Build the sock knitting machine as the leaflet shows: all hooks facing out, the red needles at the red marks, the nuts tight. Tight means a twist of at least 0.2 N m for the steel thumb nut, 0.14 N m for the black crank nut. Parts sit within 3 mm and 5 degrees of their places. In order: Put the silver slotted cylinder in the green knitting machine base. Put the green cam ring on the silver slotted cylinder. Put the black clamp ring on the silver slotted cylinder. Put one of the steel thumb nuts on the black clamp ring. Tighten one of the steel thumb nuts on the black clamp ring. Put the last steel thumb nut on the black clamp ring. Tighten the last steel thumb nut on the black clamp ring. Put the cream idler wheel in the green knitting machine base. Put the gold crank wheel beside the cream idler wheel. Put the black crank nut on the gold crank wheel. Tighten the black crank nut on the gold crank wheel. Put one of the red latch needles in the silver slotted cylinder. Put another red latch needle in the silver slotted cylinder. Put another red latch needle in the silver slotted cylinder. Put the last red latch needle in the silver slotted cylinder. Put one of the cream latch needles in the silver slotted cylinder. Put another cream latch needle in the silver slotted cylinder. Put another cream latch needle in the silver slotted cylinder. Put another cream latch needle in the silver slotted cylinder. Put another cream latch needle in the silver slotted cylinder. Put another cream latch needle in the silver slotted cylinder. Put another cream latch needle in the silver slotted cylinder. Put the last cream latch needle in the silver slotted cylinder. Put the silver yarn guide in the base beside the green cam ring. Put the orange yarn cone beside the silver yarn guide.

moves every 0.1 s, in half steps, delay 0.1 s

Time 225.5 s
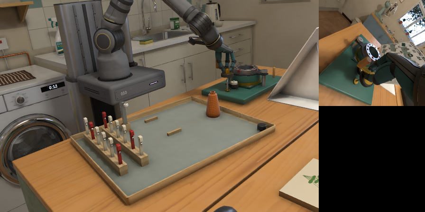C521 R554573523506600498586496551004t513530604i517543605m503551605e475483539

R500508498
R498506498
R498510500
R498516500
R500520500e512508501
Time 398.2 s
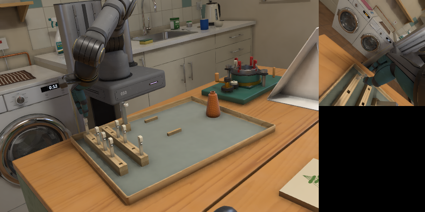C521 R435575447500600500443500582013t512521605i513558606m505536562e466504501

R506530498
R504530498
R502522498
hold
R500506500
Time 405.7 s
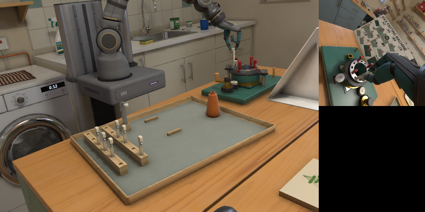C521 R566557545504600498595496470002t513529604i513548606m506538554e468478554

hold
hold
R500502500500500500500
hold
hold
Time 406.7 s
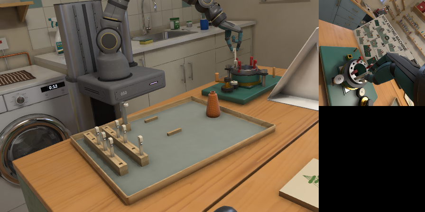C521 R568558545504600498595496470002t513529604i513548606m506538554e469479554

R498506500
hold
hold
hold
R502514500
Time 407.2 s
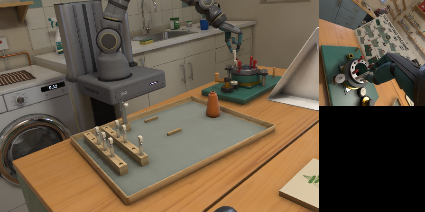C521 R567559545503600498595496470002t513529604i513548606m506538554e470479554

R502528500
R502540500
R500544500
R498544498
R498540498t502507498
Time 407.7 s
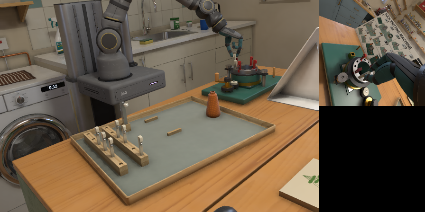C521 R568565545503600498595496470002t513529604i513548606m506538554e472480554

R498530498
hold
hold
hold
hold
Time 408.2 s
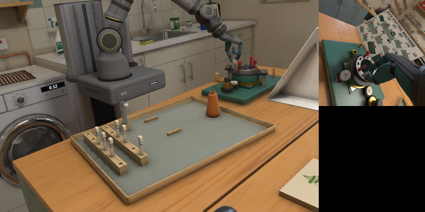C521 R568569545503600498595496470002t514528605i513548606m506538554e474481555

Rt501505498i501494498
Rt500502500i500498500
Rt500499500i500501500
Rt500499500i500501500
Rt500498500i500502500
Rt500498500i500503500
Rt500495500i499507500m500500501
Rm500498503
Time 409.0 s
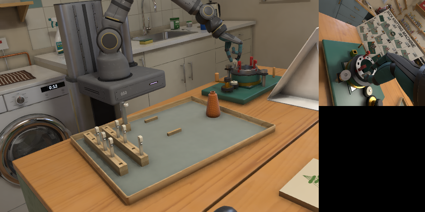C521 R568569545503600498595496470006t513526605i513551606m506538554e474481555

Rm500500503
Rt499499500i500501499m500498504
Rm500498503
Rm500499503
hold
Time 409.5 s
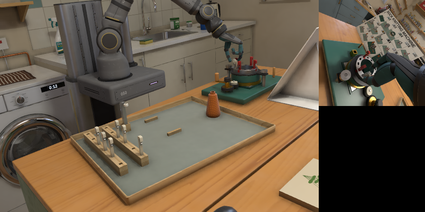C521 R568569545503600498595496470011t513522605i513556605m506536559e474481555

Rm500500502
Rm500500502
Rm500501501
Rm500501501
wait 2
R498484494
R493466488
R482458473500504500500
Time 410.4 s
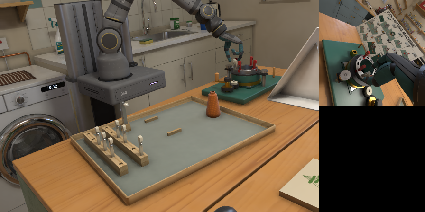C521 R567568545503600498595496470012t513522605i513557605m506536562e474481555

R469460454
R452470427502508500500
R438476401502510500500
R427482382502514502500
R421484372500516502500
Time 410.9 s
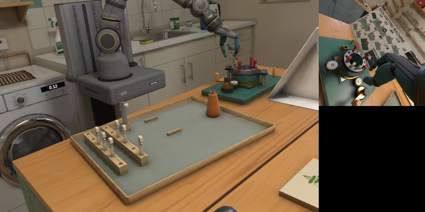C521 R560561533504600499594496466012t513522605i513557605m506536562e466477551

R418488368500516502500
R418492368500518500500
R416496369500518500500
R416500367500520502500i500501500
R412502367500520502500
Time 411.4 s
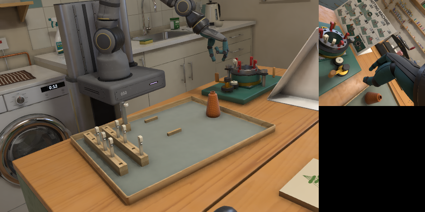C521 R544559509503600499590497456012t513522605i513557605m506536562e456475546

R410502365502520502500
R410506367500520502500
R414508367500520502500t500499500
R418508366500520502500
R418506366500520502500
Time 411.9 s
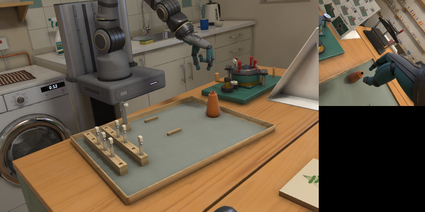C521 R527559483502600499583498444013t513522605i513557605m506536562e453474543

R418502366500522500500
R416500369500522500500
R415498371500522500500
R412500369500520502500
R412504369500520502500
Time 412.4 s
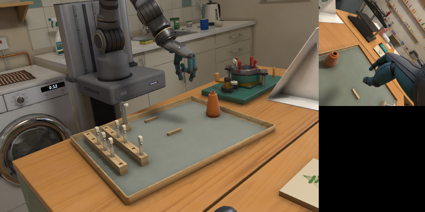C521 R510559458502600500574499433013t512521605i513557605m506536562e455476535

R414510367500518502500
R414516367500518500500
R414522367500518500500e513544419
R412532369500518500500
R415540373498516500500
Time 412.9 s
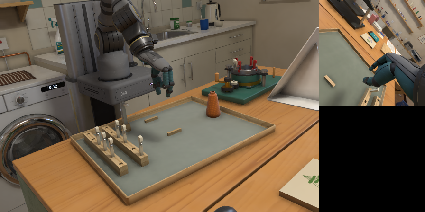C521 R493561432501600501565500424013t512521605i513557605m506536562e457482521

R423552384498514500500
R436562399498512500500
R456566428498510500500
R475560455
R489542479
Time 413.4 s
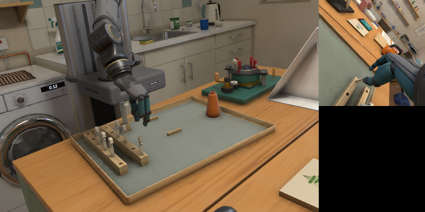C521 R480571413500600501558500419013t512521605i513557605m506536562e457494505

hold
R500512498
R500506500
hold
hold
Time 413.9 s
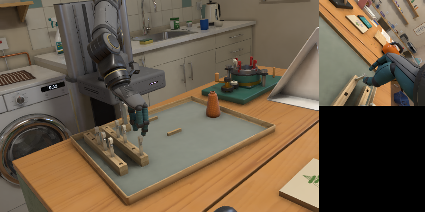C521 R479575411500600500558500418013t512521605i513557605m506536562e456498502

hold
R498512502
R498522506
R498530506
R498528504
R500522502
hold
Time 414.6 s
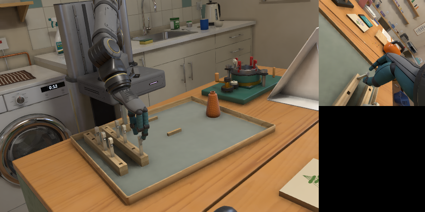C521 R479579412500600500557500418013t512521605i513557605m506536562e456498501

hold
Rt500504500i500498500
Rt500506500i500496500
Rt500506500i500496500
Rt500506500i500496500
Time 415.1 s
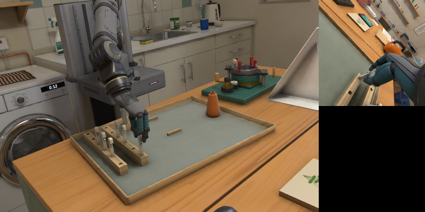C521 R479580412500600500557500418010t513524605i513556605m506536562e455499501

Rt500505500i500496500
Rt500505500i500496500
Rt500506500i500495500
Rt500503499i500498499
Rt501507497i501494497m500500499
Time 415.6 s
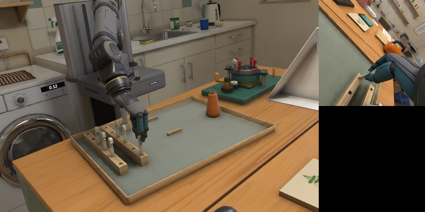C521 R479580412500600500558500418001t513530605i513552606m506536562e455499501

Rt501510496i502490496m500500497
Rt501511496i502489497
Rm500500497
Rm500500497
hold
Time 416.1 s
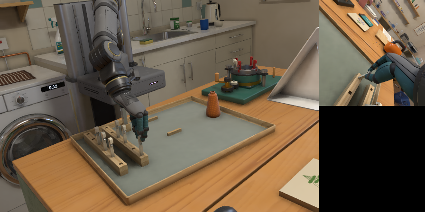C521 R479580412500600500558500418000t513531604i513551605m506536559e455499501

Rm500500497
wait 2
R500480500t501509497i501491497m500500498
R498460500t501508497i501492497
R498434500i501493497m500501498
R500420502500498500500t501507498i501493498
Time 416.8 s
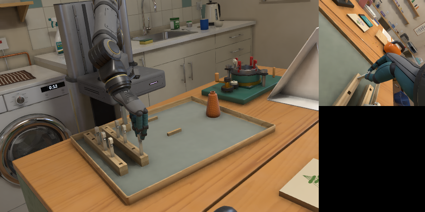C521 R479578412500600500558500418000t513531604i513550605m506536554e456498502

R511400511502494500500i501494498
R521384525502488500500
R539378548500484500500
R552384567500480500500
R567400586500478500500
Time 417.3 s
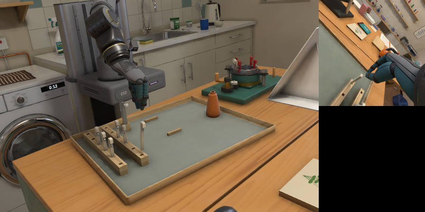C521 R481558415501600500561500421000t513536603i514546604m506537553e456491508

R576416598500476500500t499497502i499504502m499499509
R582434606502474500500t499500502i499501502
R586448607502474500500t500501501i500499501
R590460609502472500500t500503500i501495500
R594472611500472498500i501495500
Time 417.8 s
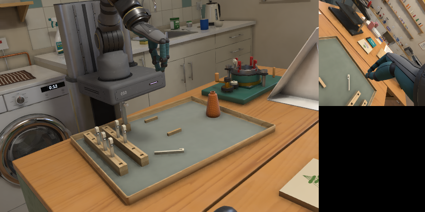C521 R496542433501600500573499432000t513535605i513548606m505536561e456481523

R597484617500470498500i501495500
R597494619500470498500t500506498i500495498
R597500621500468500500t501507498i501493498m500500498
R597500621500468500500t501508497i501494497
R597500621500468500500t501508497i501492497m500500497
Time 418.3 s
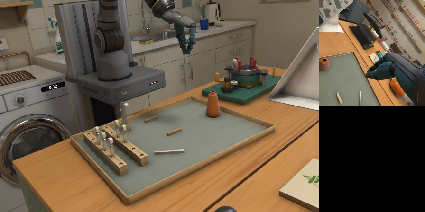C521 R515538455502600499585498447000t513536605i514545606m505536562e454476534

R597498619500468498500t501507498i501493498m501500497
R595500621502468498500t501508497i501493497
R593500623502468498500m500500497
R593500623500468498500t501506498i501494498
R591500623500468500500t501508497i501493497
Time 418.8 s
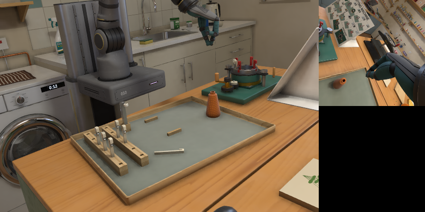C521 R534537478502600500594498467000t513537605i514545605m506536557e455475539

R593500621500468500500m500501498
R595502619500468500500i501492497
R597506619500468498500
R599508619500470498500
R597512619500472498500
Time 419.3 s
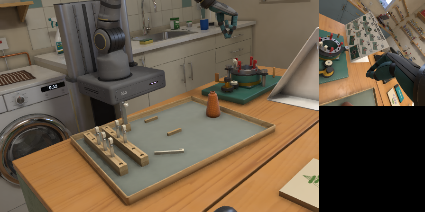C521 R553537501502600500599498488000t512537604i514545605m505537555e460476540

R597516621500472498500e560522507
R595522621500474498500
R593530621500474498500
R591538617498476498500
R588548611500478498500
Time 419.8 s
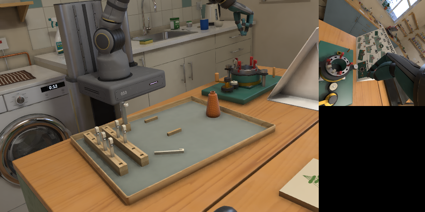C521 R572540524503600500600497506000t512537604i514545606m505537555e471480541

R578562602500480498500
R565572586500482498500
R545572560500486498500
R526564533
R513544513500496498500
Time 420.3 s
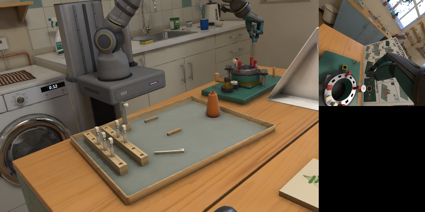C521 R587551543503600499598497520000t512537604i514545606m505537555e485489543

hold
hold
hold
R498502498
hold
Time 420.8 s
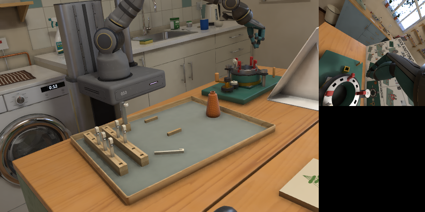C521 R589557544504600499598496521000t512537604i514545606m505537555e487491543

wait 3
R493496488500502500500
R485490477500506502500
R467488452500512504500
R450490427500518508500t501507498
R434494404501526510500t501504498i501494498m500500501
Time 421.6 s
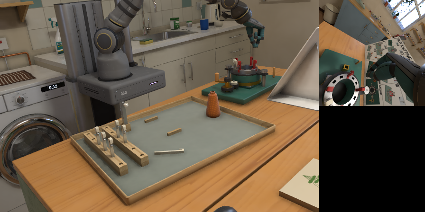C521 R587556542503600499598497519000t512537604i514545606m505537555e485490542

R423496386501534514500t500499499i500498499m500499504
R419498378499540516500t501494500i500503500m500498505
R419498372499542518500t501496500i500502500m500499506
R419498372497546518500t500495500i499505500m500500504
R421498372497548518500i500503500
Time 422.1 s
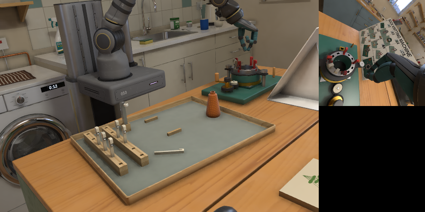C521 R572554521495600500600505497000t513533604i514546605m505536560e477484540

R419500374495550520500t500496500i500504500m500501501
R419502374493552520500t500497500i500503500
R419502374491554521500t500496500i499504500
R419502374489554523500
R417502372487554523500t500497500i499503500
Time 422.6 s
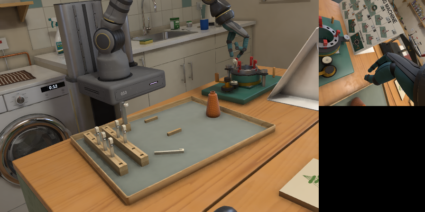C521 R556554497482598501592517464004t513528604i513551605m505537562e473482539

R417504372485554523500t500497500i500503500
R415504375483554523500t500497500i500503500
R415504375481554523500t500497500i500503500e529522488
R417504374479554523500t500497500i500503500
R417506374477552523500
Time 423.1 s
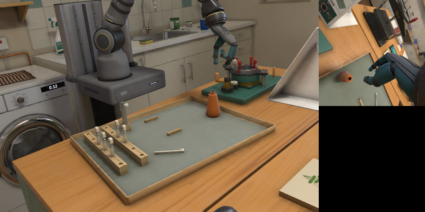C521 R539554473468595502570525433010t512523604i513555605m505537562e476484536

R419512374477550521500
R419522374475548521500
R421536376475548521500
R425552378475546521500
R427568384475542519500
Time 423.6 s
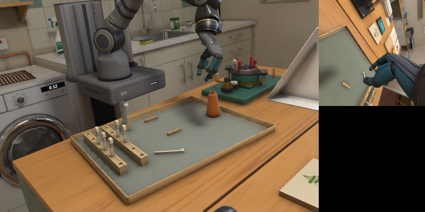C521 R522557449455589502539522410013t512521604i513557605m505537562e484492530

R432582390475540519500
R436598401475536517500
R443614415477534517500
R456622434479530515500
R469622452481526513500
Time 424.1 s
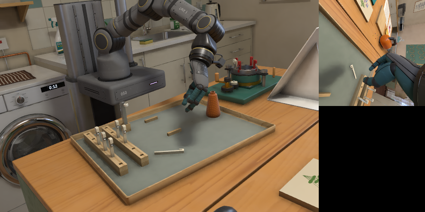C521 R509572428444583502510510401013t512521604i513557605m505537562e491511518

R482606471484518509500
R491582484488512505500
R496552494
hold
hold
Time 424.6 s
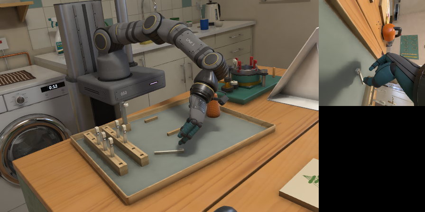C521 R504590422439579502497501400013t512521604i513557605m505537562e493529511

hold
hold
hold
hold
R504514502496498500500
R508526506494496500500
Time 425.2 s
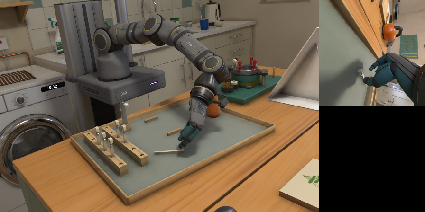C521 R505591422439579502497500400013t512521604i513557605m505537562e493530511

R508536506494496502500
R504536504
R502526502498498500500
R500516502
hold
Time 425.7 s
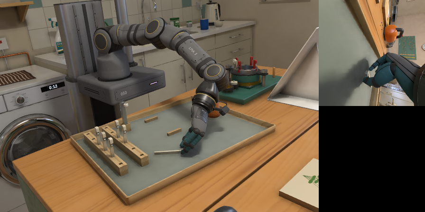C521 R506597423438579498499497400013t512521604i513557605m505537562e495533512

Rt501503500i500498500
Rt501505500i500496500
hold
Rt500504500i500496500
Rt500504500i500496500
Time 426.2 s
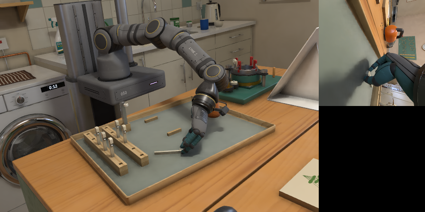C521 R506597423439579498499497400008t513525604i513554605m505537562e495532513

Ri500496500
Rt500504500i500495500
Rt500504500i500495500
Rt500501500i500499500
Rt501505498i501495498m500500499
Rt502509497i502491496m500500497
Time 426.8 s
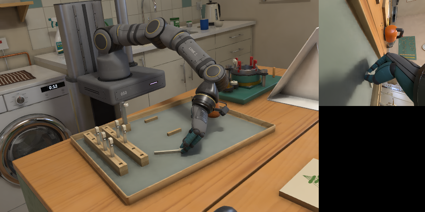C521 R506597423439579498499497400003t512528605i513550606m505537562e495532513

Rt501509497
Rt501505499i501496499m500500497
Ri500496499m500500497
hold
R500500500m500500497
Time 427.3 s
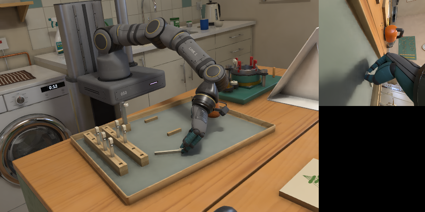C521 R506597423439579498499497400002t513529604i514549605m505537558e495532513

R500484500
R502464500
R502444500498500498500t501504499i501496499
R500428502498500496500
R502404508497502490500
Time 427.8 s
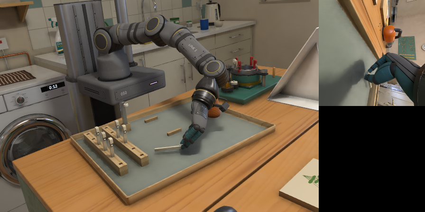C521 R506593423439579498499497400002t513529604i513549605m505537555e495530513

R507382516497502482500t500504499m500500501
R514368529495504476500
R519366545494504470500t500505498i500494498m500500499
R528370563492504468500t501506498i501493498
R536378576492504466500t501507497i501492497m500500498
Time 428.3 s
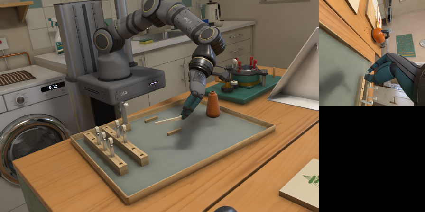C521 R508571426448586496497494400002t513529604i513549605m505537556e494512521

R543388590494506464500t501509497
R548400599494506462500t501510497i502491497m500501498
R552414609494506460500
R557430617494506458500i501491497e455434591
R561448625494506458500
